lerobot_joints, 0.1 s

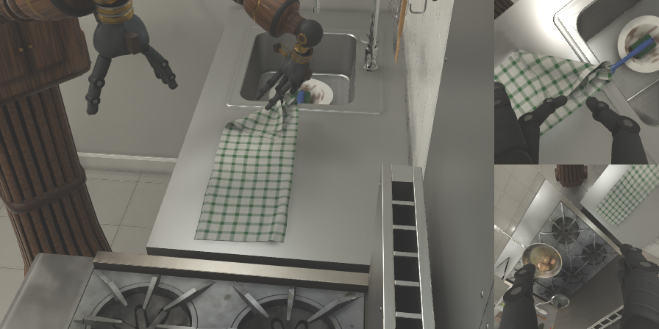R joints 110 -22 6 8 -115 -66, 666 28 583, 0 0 -100, 0 100 0, 126, tips 0 -75 145, 23 74 147, 0 74 147, -23 74 147. L joints -12 73 74 76 -92 -101, 313 674 118, -31 -9 -95, -9 99 -6, 29, tips 0 24 145, 23 -103 129, 0 -22 147, -23 -103 129. Torso joints 938. Camera 1598 -367 1225, -63 43 -64, 59 80 -4
{"right_j1.pos": 110.3, "right_j2.pos": -22.2, "right_j3.pos": 6.5, "right_j4.pos": 8.3, "right_j5.pos": -115.2, "right_j6.pos": -65.5, "right_grip.pos": 100, "right_thumb_x.pos": 0.0, "right_thumb_y.pos": -75.3, "right_thumb_z.pos": 145.1, "right_index_x.pos": 23.0, "right_index_y.pos": 73.6, "right_index_z.pos": 146.7, "right_middle_x.pos": 0.0, "right_middle_y.pos": 73.6, "right_middle_z.pos": 146.7, "right_ring_x.pos": -23.0, "right_ring_y.pos": 73.6, "right_ring_z.pos": 146.7, "left_j1.pos": -12.2, "left_j2.pos": 72.5, "left_j3.pos": 74.5, "left_j4.pos": 76.4, "left_j5.pos": -92.1, "left_j6.pos": -101.0, "left_grip.pos": 23, "left_thumb_x.pos": 0.0, "left_thumb_y.pos": 24.0, "left_thumb_z.pos": 145.3, "left_index_x.pos": 23.0, "left_index_y.pos": -102.8, "left_index_z.pos": 129.0, "left_middle_x.pos": 0.0, "left_middle_y.pos": -22.4, "left_middle_z.pos": 146.8, "left_ring_x.pos": -23.0, "left_ring_y.pos": -102.8, "left_ring_z.pos": 128.9, "t1.pos": 938.1}

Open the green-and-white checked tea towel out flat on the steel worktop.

{"right_j1.pos": 110.3, "right_j2.pos": -22.2, "right_j3.pos": 6.5, "right_j4.pos": 8.3, "right_j5.pos": -115.2, "right_j6.pos": -65.5, "right_grip.pos": 100, "right_thumb_x.pos": 0.0, "right_thumb_y.pos": -75.3, "right_thumb_z.pos": 145.1, "right_index_x.pos": 23.0, "right_index_y.pos": 73.6, "right_index_z.pos": 146.8, "right_middle_x.pos": 0.0, "right_middle_y.pos": 73.6, "right_middle_z.pos": 146.8, "right_ring_x.pos": -23.0, "right_ring_y.pos": 73.6, "right_ring_z.pos": 146.8, "left_j1.pos": -13.4, "left_j2.pos": 72.9, "left_j3.pos": 75.2, "left_j4.pos": 78.8, "left_j5.pos": -90.1, "left_j6.pos": -91.6, "left_grip.pos": 23, "left_thumb_x.pos": 0.0, "left_thumb_y.pos": 24.6, "left_thumb_z.pos": 144.7, "left_index_x.pos": 23.0, "left_index_y.pos": -102.8, "left_index_z.pos": 129.1, "left_middle_x.pos": 0.0, "left_middle_y.pos": -22.4, "left_middle_z.pos": 146.9, "left_ring_x.pos": -23.0, "left_ring_y.pos": -102.3, "left_ring_z.pos": 129.2, "t1.pos": 938.1}
